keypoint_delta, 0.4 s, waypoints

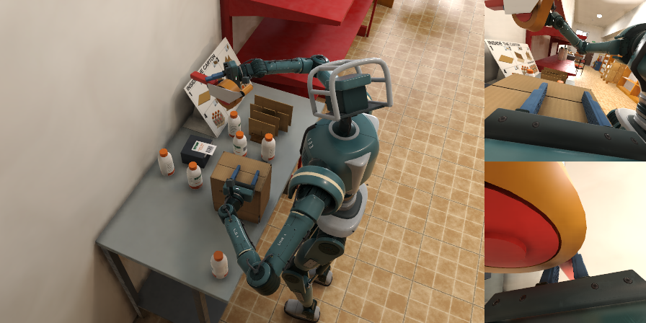R -146 1159 1343, -95 8 -30, -11 -99 9, 22. L 6 1327 1023, 34 1 94, 94 0 -34, 66. Base. Camera 2432, -1 78 63, 100 1 0

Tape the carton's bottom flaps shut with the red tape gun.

R483496481500442486514484476 L500503500504501498495501501 B500500500
